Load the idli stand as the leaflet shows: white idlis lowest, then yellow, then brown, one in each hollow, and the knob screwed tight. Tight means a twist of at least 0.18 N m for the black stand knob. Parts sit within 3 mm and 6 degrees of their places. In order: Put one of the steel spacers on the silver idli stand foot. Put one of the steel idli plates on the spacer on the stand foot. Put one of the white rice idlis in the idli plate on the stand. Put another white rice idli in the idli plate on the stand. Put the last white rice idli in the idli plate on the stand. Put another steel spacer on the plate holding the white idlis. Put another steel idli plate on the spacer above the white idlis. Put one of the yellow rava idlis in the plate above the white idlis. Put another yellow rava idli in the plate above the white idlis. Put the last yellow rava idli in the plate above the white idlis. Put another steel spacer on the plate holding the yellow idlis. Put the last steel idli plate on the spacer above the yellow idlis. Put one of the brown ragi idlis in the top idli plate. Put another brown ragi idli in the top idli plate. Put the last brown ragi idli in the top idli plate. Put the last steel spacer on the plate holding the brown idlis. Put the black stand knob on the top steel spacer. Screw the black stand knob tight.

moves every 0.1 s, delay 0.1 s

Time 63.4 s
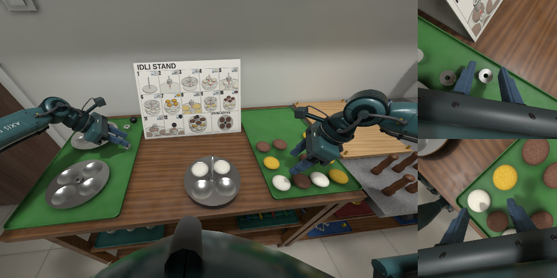C543 R570595322471595513542501591064e634535258 L424603358556578526545498411039e382547269

R546515498502509505500
R544514499503509504500
R536513499503508503500
R526511499502506503500
R513506500
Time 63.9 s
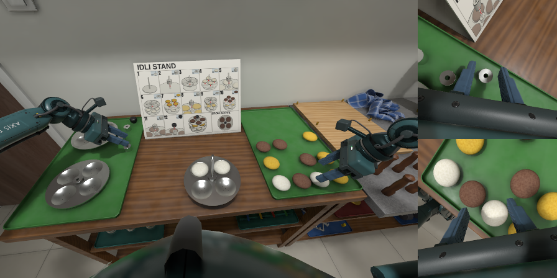C543 R591602322466592522555501583064e637535241 L424603358556578527545498411039e382547269

R504502500
hold
hold
R499508501
R499517501
R499519501
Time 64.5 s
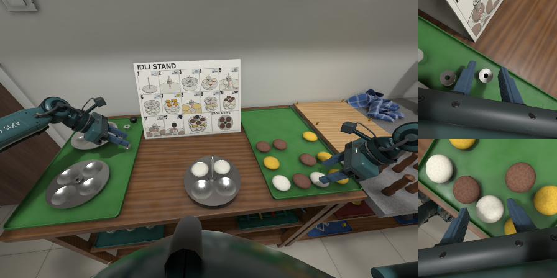C543 R592605322466592522556501583064e637535242 L424603358556578527545498411039e382547269

R499516500
R500511500
R500506500
hold
hold
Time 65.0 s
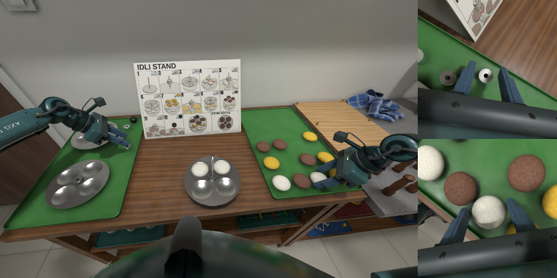C543 R591612322466592522556501583064e636536244 L424603358556578527545498411039e382547269

R500500500500500500489
hold
hold
hold
R500499500
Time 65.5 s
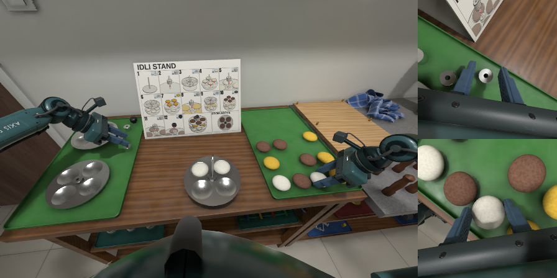C543 R592612322466592522556501583055e636536244 L424603358556578526545498411039e382547269

R500494500
R500488500
R500480500e500503493 Le500500499
R500474501
R500482501
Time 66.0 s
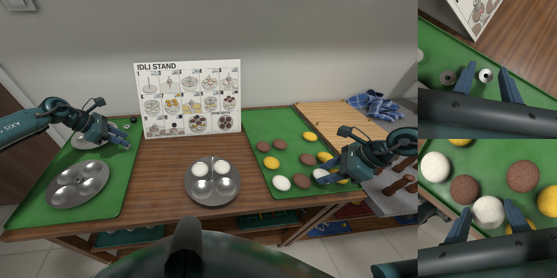C543 R591603322466592522556500583055e637536242 L424603358556578526545498411039e382547269

hold
R500500500
hold
R500497500
R499486500
R496473499500501500500
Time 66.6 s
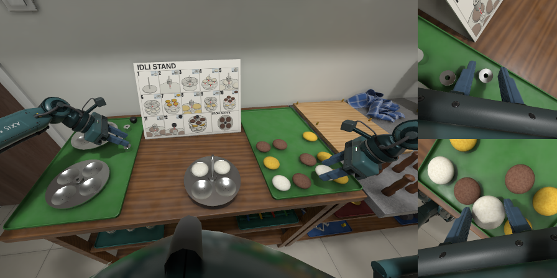C543 R592602322466592522556501583055e637536241 L424603358556578526545498411039e382547269

R488462497499504500500
R478457497499506500500
R465465497500509500500
R455476496500511500500
R450483495500513500500
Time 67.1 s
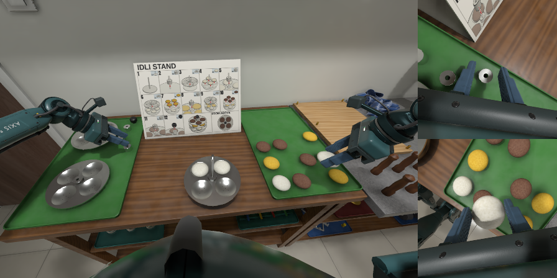C543 R582583321469592524563501577055e637536242 L424603358556578526545498411039e382547269

R448487495500514500500
R448489495500514500500
R448489494500514501500e485488551
R448488494500514501500e479481556
R448488495500514500500e470479562
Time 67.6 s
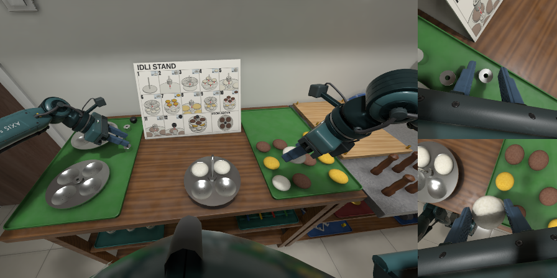C543 R550575317477592532582500557055e629530271 L424604358556578527545498411039e382548269

R448490494499514500500
R448491493499514501500
R447491494500514501500
R447492494500514501500e436476546
R448493493500514500500
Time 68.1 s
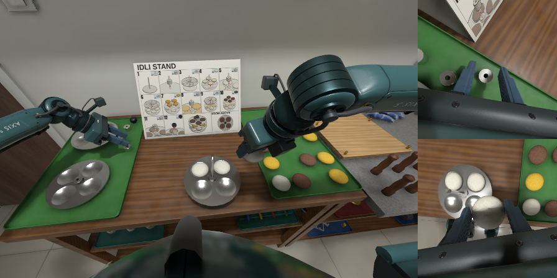C543 R521569314486592537594501533055e600517302 L424604358556578526545498411039e382547269

R450497492500514500500
R456513493500512501500
R464531495500509501500
R479545497500505500500
R491553499500502500500
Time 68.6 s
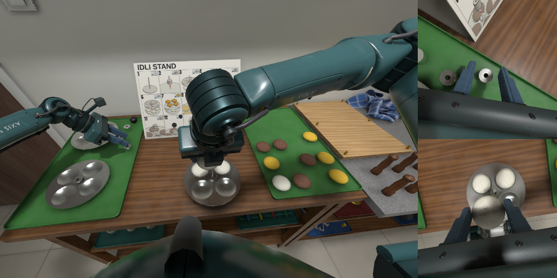C543 R498577311495592539599500512055e570518314 L424604358556578526545498411039e382547269

R497554501e490529506
R498550501e492527504
R499539500e496521503
R500526499
R501512499
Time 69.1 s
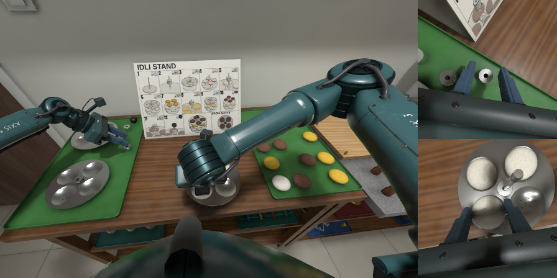C543 R496603311496592539599500511055e566532316 L424604358556578527545498411039e382548269

hold
R500500500
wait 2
R500501500
R501503499
hold
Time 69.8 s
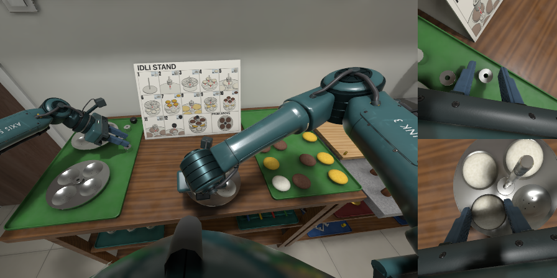C543 R496606311495592539599501511055e566533316 L424604358556578526545498411039e382548269

R500501500500500500505
hold
R500499500
R505491500500498500500
R512483500500495500500
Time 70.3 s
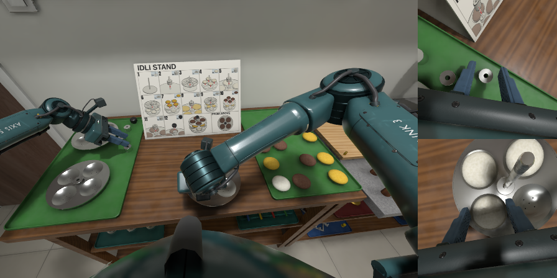C543 R496605310495592539599501511060e566533316 L424604358556578526545498411039e382548269

R524483503500490501500
R535488506500486500500
R541495507500484500500
R542500506500483500504e561494472
R542502505500483500500e560495465
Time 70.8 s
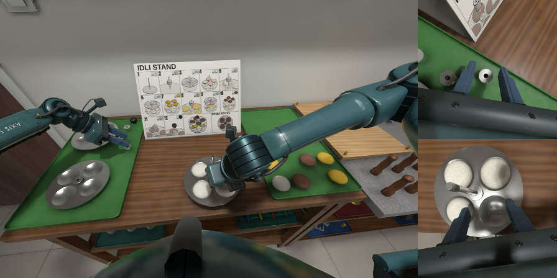C543 R516599313484592536593501537060e596527307 L424604358556578526545498411039e382548269

R542501505500483500500e557498459
R543500506500483500500
R543500506500483500500
R543501504500483499500
R543501504500483499500
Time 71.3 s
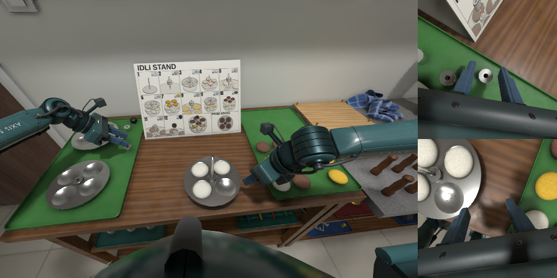C543 R539599316473592529576501565064e624528280 L424604358556578526545498411039e382548269

R543503504500483500500
R542506505500484500500
R532510504500487499500
R520511503501491499500
R510507501
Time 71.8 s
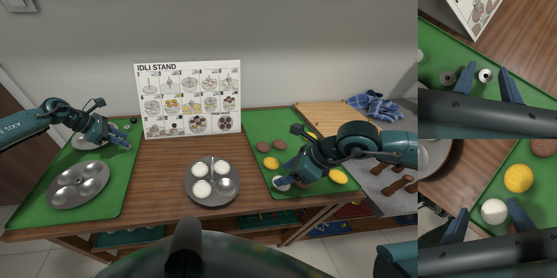C543 R558602318467592522558501582064e633534261 L424604358556578526545498411039e382548269

R503502500500499500500
hold
hold
R500508501
R500516501
